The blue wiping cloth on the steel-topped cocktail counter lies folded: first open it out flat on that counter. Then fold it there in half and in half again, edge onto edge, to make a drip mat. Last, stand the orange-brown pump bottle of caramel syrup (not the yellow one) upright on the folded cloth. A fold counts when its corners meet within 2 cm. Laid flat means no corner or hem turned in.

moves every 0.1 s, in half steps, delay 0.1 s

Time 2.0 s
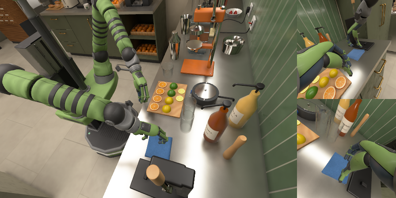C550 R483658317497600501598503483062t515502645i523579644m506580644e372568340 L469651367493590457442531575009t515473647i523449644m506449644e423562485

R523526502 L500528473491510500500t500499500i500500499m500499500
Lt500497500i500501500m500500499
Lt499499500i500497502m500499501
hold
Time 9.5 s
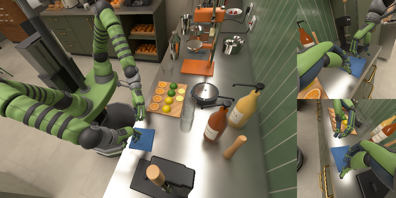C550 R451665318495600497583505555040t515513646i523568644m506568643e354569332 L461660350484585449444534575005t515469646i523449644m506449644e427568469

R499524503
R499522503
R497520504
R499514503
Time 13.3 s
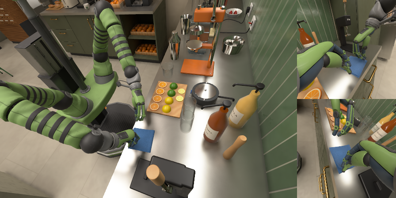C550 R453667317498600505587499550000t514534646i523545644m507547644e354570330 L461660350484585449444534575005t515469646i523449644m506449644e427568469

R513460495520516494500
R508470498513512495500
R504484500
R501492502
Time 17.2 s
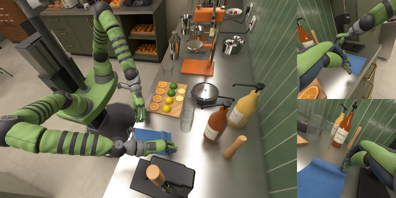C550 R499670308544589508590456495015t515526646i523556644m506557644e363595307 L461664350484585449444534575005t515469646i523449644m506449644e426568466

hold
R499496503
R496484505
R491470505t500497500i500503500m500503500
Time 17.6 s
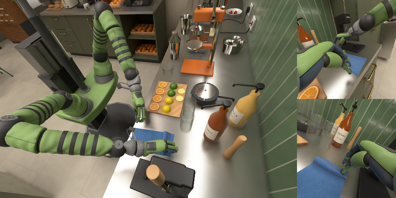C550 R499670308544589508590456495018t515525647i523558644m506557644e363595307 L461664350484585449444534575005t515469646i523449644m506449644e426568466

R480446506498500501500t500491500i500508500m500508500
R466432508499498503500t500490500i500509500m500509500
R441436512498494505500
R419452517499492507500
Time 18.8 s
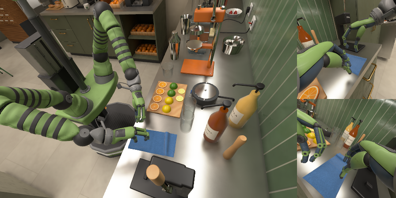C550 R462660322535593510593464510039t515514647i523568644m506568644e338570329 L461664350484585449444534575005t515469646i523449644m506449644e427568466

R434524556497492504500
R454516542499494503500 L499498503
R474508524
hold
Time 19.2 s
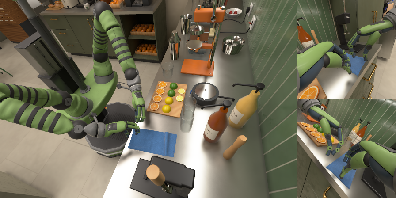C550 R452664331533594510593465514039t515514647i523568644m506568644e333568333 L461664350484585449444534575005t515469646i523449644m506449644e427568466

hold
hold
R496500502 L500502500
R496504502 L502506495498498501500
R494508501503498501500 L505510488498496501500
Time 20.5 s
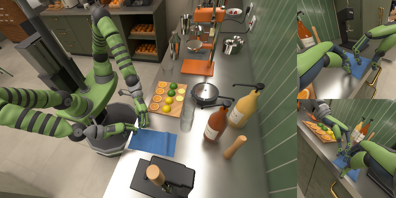C550 R449670332532594513593466514039t515514647i523568644m506568644e330572327 L464670343487584447438534570005t515469646i523449644m506449644e425572455

R499510512 L500508500
R500510513 L498508501
R500510513 L499508503
R499510512 L499506503
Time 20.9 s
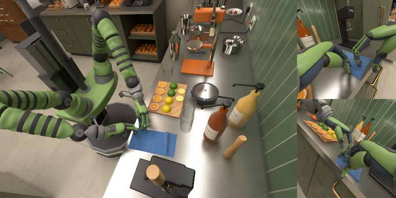C550 R449672333532594514593466514039t515514647i523568644m506568644e329576323 L464672342487584447438534570005t515469646i523449644m506449644e425573454

R500510509 L499504503
R499512507
R500512504
R499510503 Lt500501499
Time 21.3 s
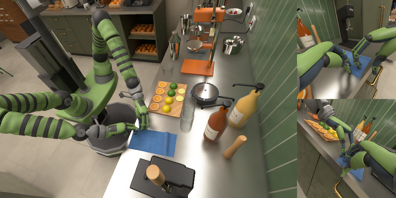C550 R449675335532594514593466514039t515514647i523568644m506568644e328580318 L464673342487584447438534570005t515469646i523449644m506449644e425573454

R498506501
R494504496
R489500492
R486500485 Lt500503500
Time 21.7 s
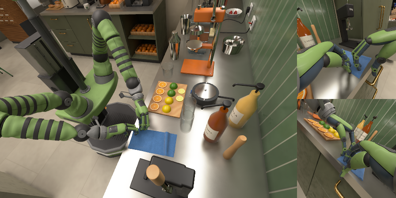C550 R449676334532594514593466514040t515514647i523568644m506569644e328581317 L464673342487584447438534570004t515468646i523449644m506449644e425573454

R482500482
R481500481e501478524 Lt499504500
R480500479500500500500
R480500479 Lt499504500
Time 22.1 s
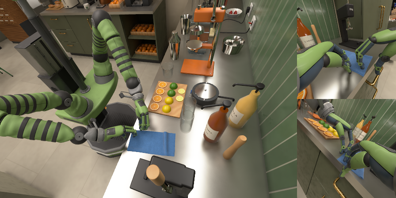C550 R446676331532594514593466514040t515514647i523568644m506569644e327578321 L465673342487584447438534570004t516468646i523449644m506449644e425573454

R480500479
R480500479m499498499 Lt499504500
R480500479 Lt499504500
R480500479
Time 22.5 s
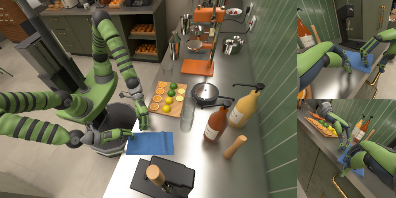C550 R443676328533593514593465514040t515514647i523568644m506569644e327576323 L465673342487584447438534570005t515469646i523449644m506449644e425573454

R481500481 Lt498504500
R482500482
R483500484m500499501 Lt498504500
hold
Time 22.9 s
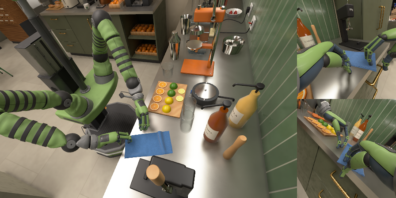C550 R440676323533593514593465514039t515514647i523568644m506568643e326574326 L464673342487584447438534570005t515469646i523449644m506449644e425573454

Rm501498501 Lt499505500
hold
R498500501
hold
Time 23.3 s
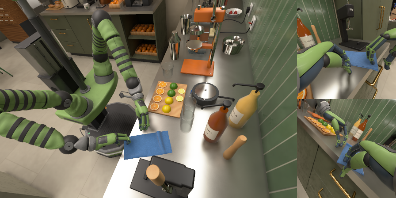C550 R439676322533593514593465514040t515514647i523568644m507569644e326574326 L465673342487584447438534570006t515470646i523449644m506449644e425573454

hold
Rm499497499 L497498504
L497494504
L496488502500498500500
Rm500497500 L493482499t499502499
L483482489498492501500t500499500
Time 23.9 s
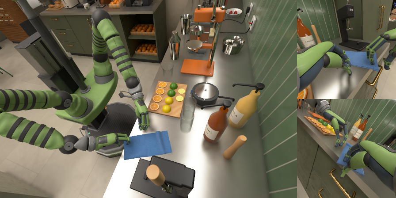C550 R439676322533594514593465514039t515514647i523568644m506568643e326574326 L464671342487584447437534570009t514472646i523449644m506449644e424573454

L468486478498488501500t501497500
L457492468500482500500
Rm500498500 L449496463500478500500
L452496464500478500500
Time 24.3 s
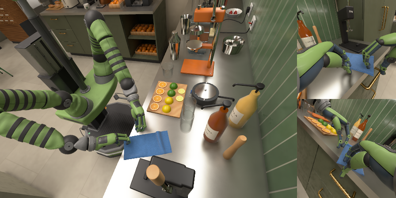C550 R439676322533594514593465514039t515514647i523568644m506568644e326574326 L459670338490584446432534565006t515470646i523449644m506449644e417571450

L456498467499480498500
L470502477499486498500
L480508488
R499500503 L494508496500496500500
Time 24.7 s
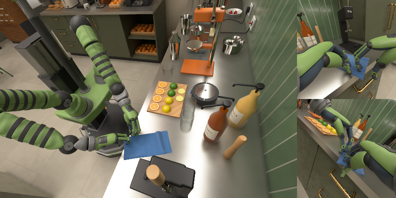C550 R439676322533593514593465514039t515514647i523568644m506568644e326574326 L453670332496584445425534557006t515470646i523449644m506449644e399572440

L496508502
Rm500499500
hold
hold
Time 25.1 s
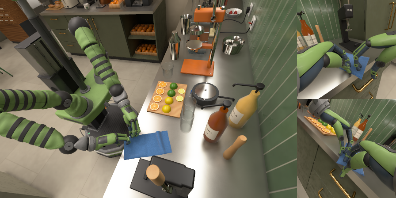C550 R439676322533594514593466514039t515514647i523568644m506568643e326574326 L452672332497584445425534557006t515470646i523449644m506449644e398573439

L498500501
Le491504491
L500504500
L500506500
L498508501
Rm500499500 L499506503
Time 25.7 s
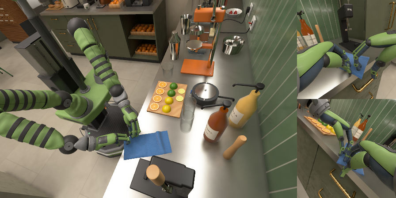C550 R439676322533594514593466514039t515514647i523568644m506568643e326574326 L453673332497584445425534557006t515470646i523449644m506449644e397573438

L497506504
Rm500500501
R497500499 Lt499500500
R497500495
R498500492
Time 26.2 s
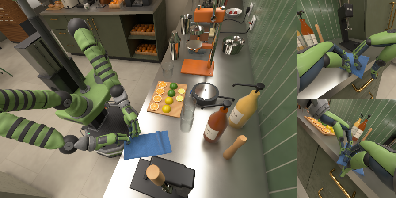C550 R439676322533594514593466514039t515514647i523568644m506568644e326574326 L452673332497584445425534557005t516469646i523449644m506449644e397573438

R497500490 Lt498501500
R496500488m499499500 Lt498502500
R496500488
R497500490m499499499
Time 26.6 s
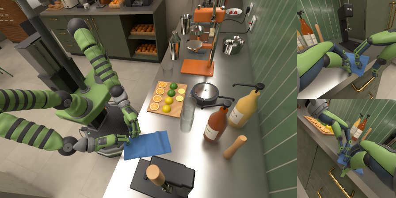C550 R438676320533593514593465514040t515514647i523568644m506569644e326574326 L452673332497584445425534557005t515469646i523449644m506449644e397573438

R498500492 Lt498502500
R497500495
Rm500498500
hold
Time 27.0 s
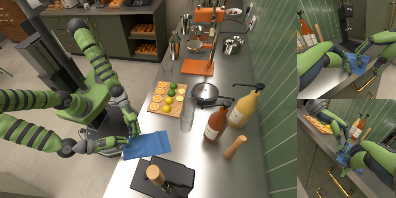C550 R438676319533594514593466514040t515514647i523568644m506569643e326574326 L452673332497584445425534557005t515469646i523449644m506449644e397573438

Lt498503500
hold
Rm500498500
R498500496
R497500490
R497500486m500498500
R496500484
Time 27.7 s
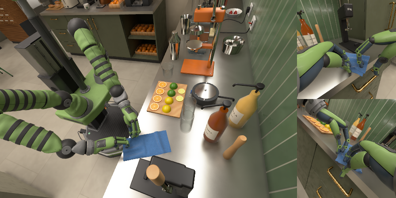C550 R438676318533594514593466514039t515514647i523568644m506569644e326574326 L452673332497583445425534557005t515469646i523449644m506449644e397573438

R495500482
R494500480
R494500480
R494500480 Lt498503500
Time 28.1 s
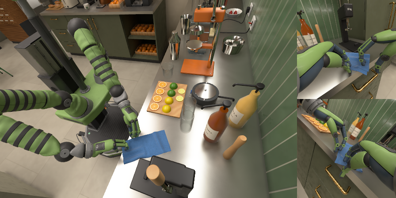C550 R437676314533594514593466514039t515514647i523568644m506568644e327574326 L452673332497583445425534557005t515469646i523449644m506449644e397573438

R493500479m500499500
R493500479
R495500478
R496500479 Lt497504500
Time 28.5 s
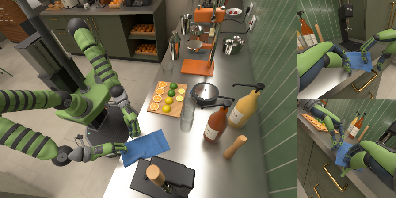C550 R436676310533594514593466514039t515514647i523568644m506568643e327575325 L452673332497583445425534557005t515469646i523449644m506449644e397573438

R494500480
R495500482
hold
hold
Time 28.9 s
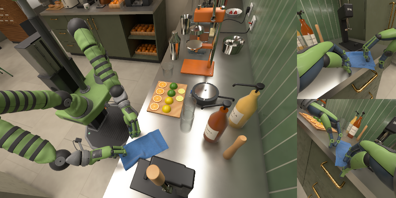C550 R436676307533594514593466514039t515514647i523568644m506568643e327575324 L452673332497583445425534557006t515469646i523449644m506449644e397573438

hold
Rm500500501
Lt498504499
hold
L499502503
L499496503
L499488503
L498482501502500499500t498507500i500497500m500497500
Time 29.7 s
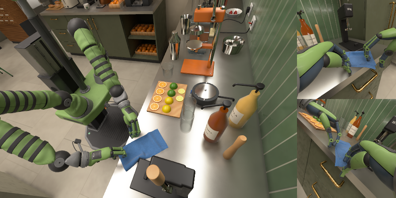C550 R436676306533594514593466514039t515514647i523568644m506568644e327575324 L452673332497584445425534557006t514469646i523449644m506449644e397573438

L498480492504498500500t500510500i500492500m500492500
L496482484509496500500t501513500i500487500m500487500
L494488476512496501500t502510500i500489500m500489500
L493492474513494500500i500493500m500493500
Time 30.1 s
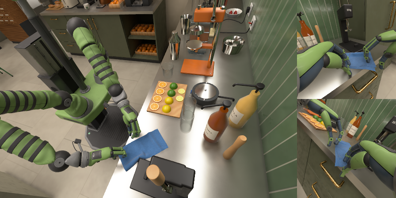C550 R436676306533594514593466514039t515514647i523568644m506568644e327575324 L452670330497586448424532557026t514479646i523439644m506439644e395573438

Rm499501501 L494492471513494500500
L494492471513494500500
L494492471514494502500
L496492471514494502500
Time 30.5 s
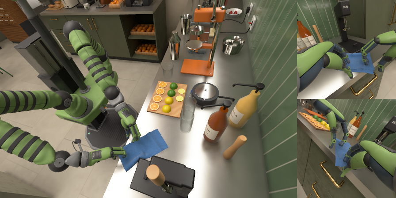C550 R435676306533594514593466514039t515514647i523568644m506568644e327575324 L451669325499589455422527557034t515483647i523434644m506434644e390576433

L494492471514494502500
L493492470512494501500
Rm500501500 L494492471513494500500
L495494473512494501500
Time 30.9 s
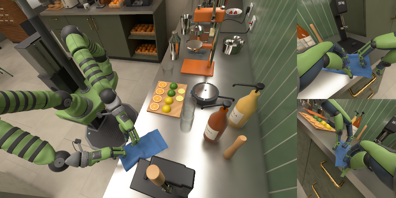C550 R436676306533594514593466514039t515514647i523568644m506568644e327575324 L451669321499593462420522556034t515483647i523434644m506434644e388579430

Rm501500500 L495498478512496501500
L495504487
L496508493
L499512498
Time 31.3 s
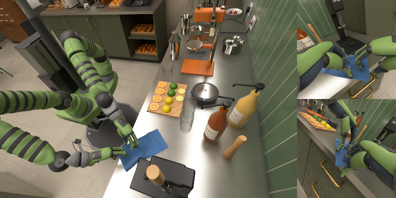C550 R435676306533594514593466514040t515514647i523568644m506569643e327575324 L450669317499595469419518556034t515483647i523434644m506434644e386582426

L498514501500500500500
L499516503
L499514503
L499510503
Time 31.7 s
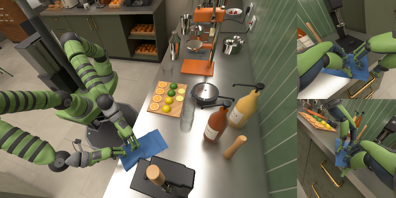C550 R436676306533594514593466514040t515514647i523568644m507569643e327575324 L450671317499595469419517556034t515483647i523434644m506434644e386584425

R498498501
R497498495m499499501
R495500491 L499502503t500502500
R495500487
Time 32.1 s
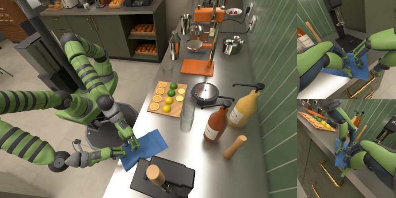C550 R435676305532594514593466514040t515514647i523568644m506569644e327575324 L450672317499595469419517556034t515483647i523434644m506434644e386584424

R494500485
R494500483 Lt499502500
R494500485m500498500
R494500485
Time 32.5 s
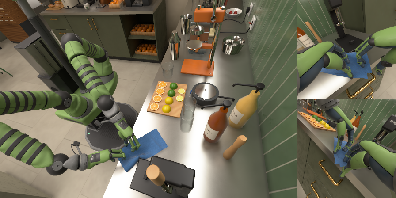C550 R435676303533594514593465514040t515514647i523568644m506569644e327576323 L450672317499595469419517555034t516484647i523434644m506434644e386584424

R494500485
R494500483
R494500485m500497499
R494502488
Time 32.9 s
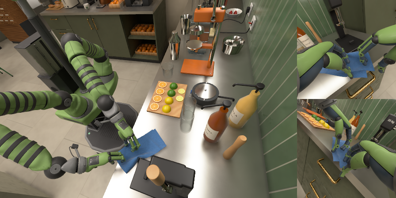C550 R434676300533593514593465514040t515514647i523568644m506569644e327576322 L450672317499595469419517555035t515484647i523434644m506434644e386584424

Lt498502499
R496500497
hold
Rm499497500
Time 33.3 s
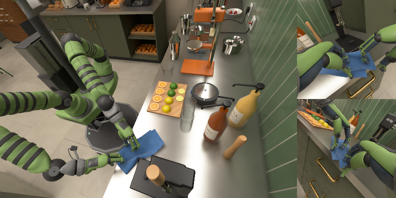C550 R433676298533593514593465515040t515514647i523568644m506569644e327577322 L450672316499595469419517555034t515483647i523434644m506434644e386584424

hold
Lt498503499
R499496498m499497499
R498492501499500498500m499498500
R495492503502502490500t500504500i500497499m500498499
R489496510502504479500t500501500i500499500m501500500
R484504513504506469500 Lt499504499
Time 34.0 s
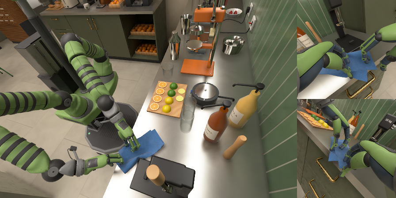C550 R433675298535592514592463514036t515515647i523567643m506566643e324578322 L450672316499595469419517556034t515484646i523434644m506434644e386584424

R483508515503508462500
R483508515503508462500e408580457
R484508513502506465500
R488508508502504477500
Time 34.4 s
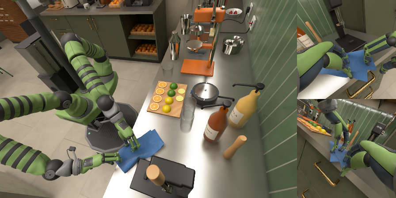C550 R432676300552584514584447510037t515515647i523567644m506567643e313586317 L450672316499595469419517555035t515484646i523434644m506434644e386584424

R496508505t500502500i500497500m500498500
R500504504t500503500i500498499m500499500
R505500504t500502500i500498500m500499500
R505496504
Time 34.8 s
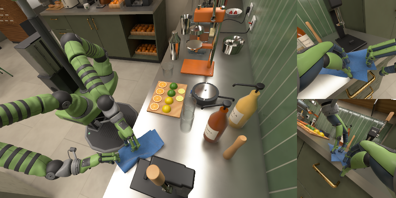C550 R431677301561578513578438508034t515516647i523565644m506565643e305595313 L450672316499595469419517555035t515484646i523434644m506434644e386584424

R505494502t500504501i500497500m500499500
R504492503t500502500i500498500m500498500
R504492503t500504499i500495500m500496500
R505492504t500503499m500496500
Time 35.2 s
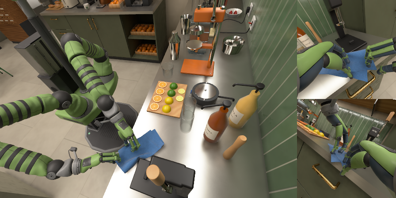C550 R432677301560579513578438508029t515520647i523563643m506564643e306594313 L450672316499595469419517555035t515484646i523434644m506434644e386584424

R506492504t500505500i500495500m500493500
R506492504498500505500t500505500i500495500m500496500
R508490503497500513500t500505500i500495500m500495500
R508490503497500520500t500505499i500495500m500495500 Lt499504500
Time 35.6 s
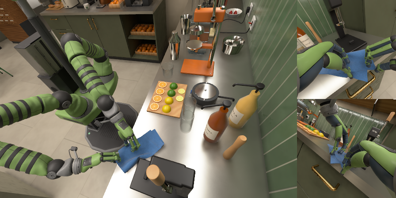C550 R433676301560579513579439508018t515525647i523557644m506558643e307594313 L450672316499595469419517555035t515484646i523434644m506434644e386584424

R511488503497500524500t500504499i500495500
R511488503497500529500t500505499i500495500m500495500
R511488503497500529500t499505499i500495500m500495500
R506490504t499505499i500495500m500495500 Lt500502499
